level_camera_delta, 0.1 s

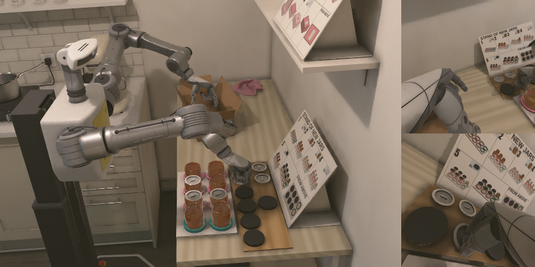R 110 1086 1458, 0 100 0, 97 0 -25, 0, tips 18 41 123, 19 58 124, 7 47 80, -11 44 71. L -28 873 1752, 4 94 -34, -99 0 -12, 55, tips 11 -2 134, 16 -100 136, 7 -47 80, -11 -44 71. Base. Camera 1101, -3 50 86, 100 5 0

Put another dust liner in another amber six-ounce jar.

R500501500t501514493i502488492m500500497r500500497 L500500500500500500501t500501500i500500500m500500500r500500500 B500500500
